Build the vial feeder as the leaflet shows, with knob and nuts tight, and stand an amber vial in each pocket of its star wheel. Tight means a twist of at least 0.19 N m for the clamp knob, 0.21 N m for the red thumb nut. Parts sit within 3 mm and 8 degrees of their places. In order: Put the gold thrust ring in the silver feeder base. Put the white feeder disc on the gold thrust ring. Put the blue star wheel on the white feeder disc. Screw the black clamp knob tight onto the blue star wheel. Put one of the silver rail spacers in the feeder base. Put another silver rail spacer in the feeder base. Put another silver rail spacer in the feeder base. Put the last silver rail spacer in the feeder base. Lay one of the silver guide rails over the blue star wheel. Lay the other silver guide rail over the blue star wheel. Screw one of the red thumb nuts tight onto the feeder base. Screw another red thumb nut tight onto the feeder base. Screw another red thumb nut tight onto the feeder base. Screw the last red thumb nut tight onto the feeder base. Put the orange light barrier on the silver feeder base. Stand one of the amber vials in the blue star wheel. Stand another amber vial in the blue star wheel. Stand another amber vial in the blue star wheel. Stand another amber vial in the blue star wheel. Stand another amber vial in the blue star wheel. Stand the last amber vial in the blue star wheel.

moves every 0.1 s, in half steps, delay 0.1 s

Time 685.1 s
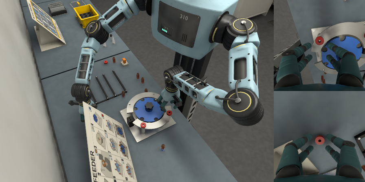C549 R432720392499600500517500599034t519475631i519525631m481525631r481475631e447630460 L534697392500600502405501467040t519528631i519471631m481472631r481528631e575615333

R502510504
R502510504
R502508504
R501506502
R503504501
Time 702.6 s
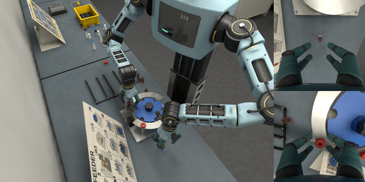C549 R483704404501600501573500432038t519474631i519528631m481529631r481474631e462652478 L526699346500600499589501545040t519528631i519471631m481472631r481528631e598617333

R502490504i500498500
R503488501500488500500
R504492500500474500500
R504496498500448500500
R503500501500424500500
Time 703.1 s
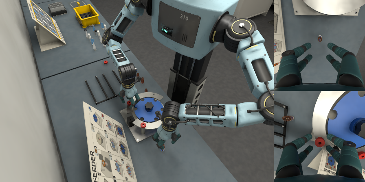C549 R483702404501600501578499437036t519474631i519526631m481527631r481474631e461651477 L526699346500600499589501546040t519528631i519471631m481472631r481528631e598617333

R501500502500404500500
R501498502500394500500
R501498502500390500500
R501498502500390500500
R501500502500390500500
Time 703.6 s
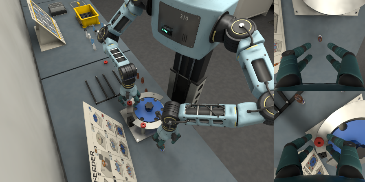C549 R484702403501600501600500490036t519474631i519526631m481527631r481474631e457647475 L526699346500600499589501545040t519528631i519471631m481472631r481528631e598617333

R501500502500390500500
R501500502500390500500
R501500502500390500500
R499500503500390500500
R501498502500390500500
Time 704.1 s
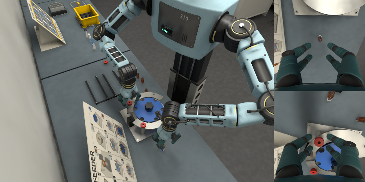C549 R486702403499600501575500566036t519474631i519526631m481526631r481474631e452642473 L526699346500600499589501545040t519528631i519471631m481472631r481528631e598617333

R499498503500390500500
R501498502500390500500
R499498503500390500500
R501500502500390500500
R501500502500390500500
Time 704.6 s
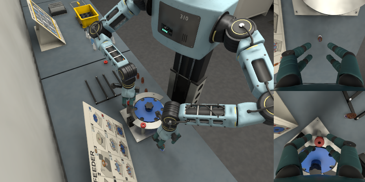C549 R486702404499600500509500600036t519474631i519526631m481526631r481474631e448637471 L526699346500600499589501545040t519528631i519471631m481472631r481528631e598617333

R501500502500390500500
R501500502502390499500
R499498503500390500500
R501498502500390500500
R501498502500390500500
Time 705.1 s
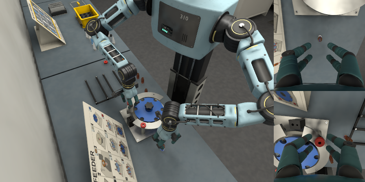C549 R486702405499600500439499579036t519474631i519526631m481526631r481474631e446632468 L526699346500600499589501545040t519528631i519471631m481472631r481528631e598617333

R501498502500390500500
R501498502500390500500
R499498503500390500500
R500500504502390499500
R499500503502390499500
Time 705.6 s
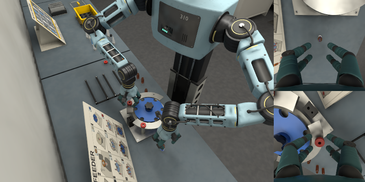C549 R485702405499600499401499516036t519474631i519526631m481526631r481474631e444627466 L526699346500600499589501545040t519528631i519471631m481472631r481528631e598617333

R501500502500390500500
R501500502500390500500
R501498502499390498500
R501498502500390500500
R500500504500390500500
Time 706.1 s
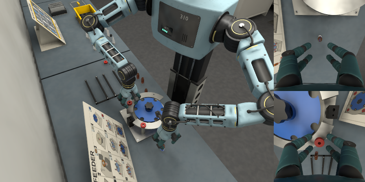C549 R484702405500600499417499445036t519474631i519526631m481526631r481474631e442623463 L526699346500600499589501545040t519528631i519471631m481472631r481528631e598617333

R501500502500390500500
R501500502500390500500
R501498502500390500500
R501498502500392500500
R502500504502406499500
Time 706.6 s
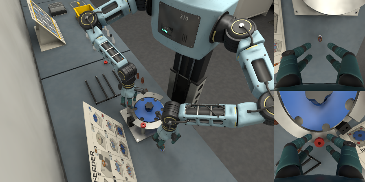C549 R483702405501600499477499403036t519474631i519526631m481526631r481474631e441618461 L526699346500600499589501545040t519528631i519471631m481472631r481528631e598617333

R502504504500426500500
R502506504500454500500
R502504504500476500500
hold
hold
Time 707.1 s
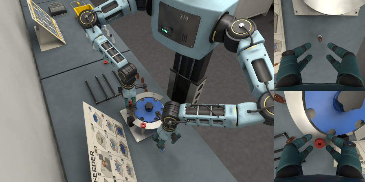C549 R484703404501600499518499402036t519474631i519526631m481526631r481474631e441616459 L526699346500600499589501545040t519528631i519471631m481472631r481528631e598617333

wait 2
R498500501t500505500i500495500m500495500r500505500
R497500499
Rt500505500i500495500m500495500r500505500
Rt500505500i500495500m500495500r500505500
Rt500505500i500495500m500495500r500505500
